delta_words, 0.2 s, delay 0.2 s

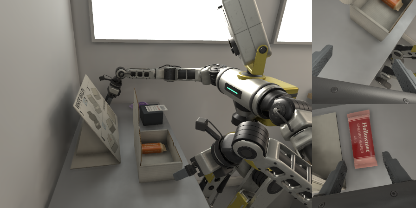R -280 488 1128, -43 89 -12, -27 0 96, 66. L 117 384 462, -38 77 52, 81 0 59, 110. Base. Camera 551, 1 39 92, 100 -3 0

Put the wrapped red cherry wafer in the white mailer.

R left 11 down 38 near 4 tipaway 0 L right 0 B500500500
